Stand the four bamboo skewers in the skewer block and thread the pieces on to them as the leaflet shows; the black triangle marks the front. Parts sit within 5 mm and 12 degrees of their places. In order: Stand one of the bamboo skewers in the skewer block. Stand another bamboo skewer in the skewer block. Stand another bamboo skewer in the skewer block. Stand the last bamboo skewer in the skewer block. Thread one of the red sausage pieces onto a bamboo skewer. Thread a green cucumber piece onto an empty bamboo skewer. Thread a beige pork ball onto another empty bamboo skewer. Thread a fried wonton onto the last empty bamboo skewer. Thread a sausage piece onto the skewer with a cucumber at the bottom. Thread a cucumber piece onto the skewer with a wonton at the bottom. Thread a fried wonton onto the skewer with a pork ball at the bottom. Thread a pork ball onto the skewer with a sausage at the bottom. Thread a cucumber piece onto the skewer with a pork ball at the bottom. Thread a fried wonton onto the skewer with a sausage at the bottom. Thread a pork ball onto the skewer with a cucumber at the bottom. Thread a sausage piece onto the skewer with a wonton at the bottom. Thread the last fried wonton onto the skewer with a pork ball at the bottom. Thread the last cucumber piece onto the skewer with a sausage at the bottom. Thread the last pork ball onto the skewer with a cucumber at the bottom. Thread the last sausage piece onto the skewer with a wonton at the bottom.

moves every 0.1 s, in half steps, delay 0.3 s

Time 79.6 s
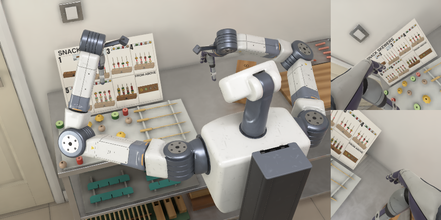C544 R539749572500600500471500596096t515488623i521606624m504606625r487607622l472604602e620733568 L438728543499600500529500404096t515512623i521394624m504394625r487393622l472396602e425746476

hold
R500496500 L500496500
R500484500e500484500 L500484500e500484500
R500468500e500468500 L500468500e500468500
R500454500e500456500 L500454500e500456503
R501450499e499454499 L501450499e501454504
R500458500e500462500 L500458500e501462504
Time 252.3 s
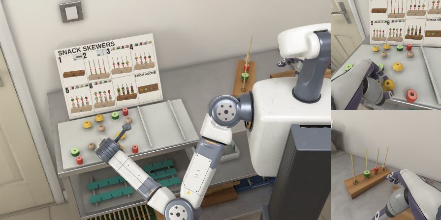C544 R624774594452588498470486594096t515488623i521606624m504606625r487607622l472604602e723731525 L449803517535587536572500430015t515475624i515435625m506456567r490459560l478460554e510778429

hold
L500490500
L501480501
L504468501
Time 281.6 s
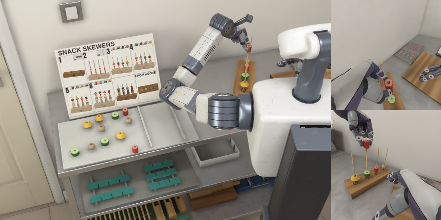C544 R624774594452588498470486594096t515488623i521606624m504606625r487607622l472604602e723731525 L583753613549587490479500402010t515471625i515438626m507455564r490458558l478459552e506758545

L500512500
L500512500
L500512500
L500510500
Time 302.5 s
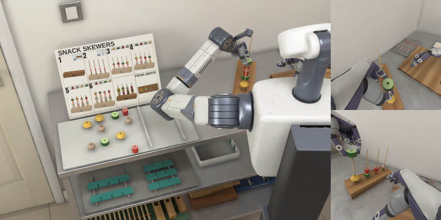C544 R624774594452588498470486594096t515488623i521606624m504606625r487607622l472604602e723731525 L581759599548587490479500402017t515475624i515432626m506455564r490458557l478459552e497763536

L500532500
L501538499
L500542497
L500542497
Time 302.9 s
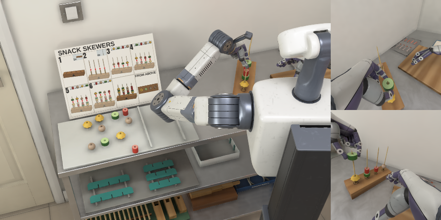C544 R624774594452588498470486594096t515488623i521606624m504606625r487607622l472604602e723731525 L582763599548587490479500402016t515475624i515432626m506455564r490458557l478459552e497764534

L501544499t500492499
L501544499
L500542500
L499540499
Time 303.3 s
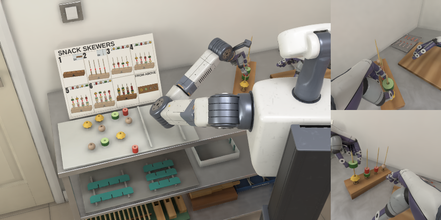C544 R624774594452588498470486594096t515488623i521606624m504606625r487607622l472604602e723731525 L582772598548587490479500402016t515475624i515432626m506455564r490458557l478459552e497768530

L499536499
L499526499
L500516500
L500508500
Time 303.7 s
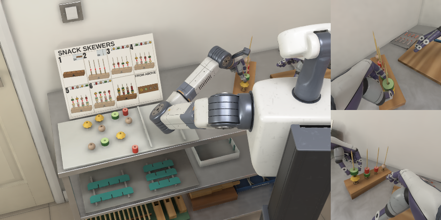C544 R624774594452588498470486594096t515488623i521606624m504606625r487607622l472604602e723731525 L582781598548587490479500402017t515475624i515432626m506455564r490458557l478459552e497771527

hold
hold
Lt499494499i500506499
Lt500498500i500502500
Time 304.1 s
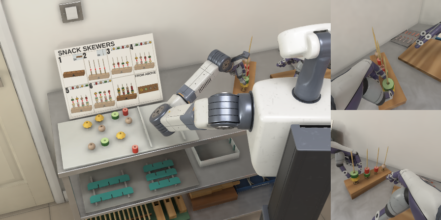C544 R624774594452588498470486594096t515488623i521606624m504606625r487607622l472604602e723731525 L582784598548587490479500402017t515475624i515432626m506455564r490458557l478459552e496773525

Lt500501500i500499500
Lt501503500i501497500
Lt500505500i500495500
Lt500506500i500494500m500501504r500502503l500502502
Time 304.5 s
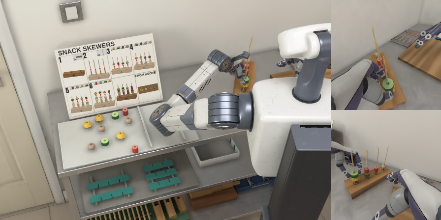C544 R624774594452588498470486594096t515488623i521606624m504606625r487607622l472604602e723731525 L582784598548587490479500402018t515476625i515431626m506455564r490458557l478459552e496773525

Lt500503500m500500506r500503504l500502503
Li500499500m500500506r500501507l500501503
Lm500500506r500500505
Li500501499l501500502
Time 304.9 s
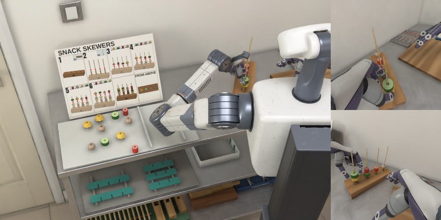C544 R624774594452588498470486594096t515488623i521606624m504606625r487607622l472604602e723731525 L582784598548587490479500402025t515481625i515425626m506456566r490459559l478460553e496773525

Lr500500502
L494500503l500500502
L487500504l500500502
L475496506
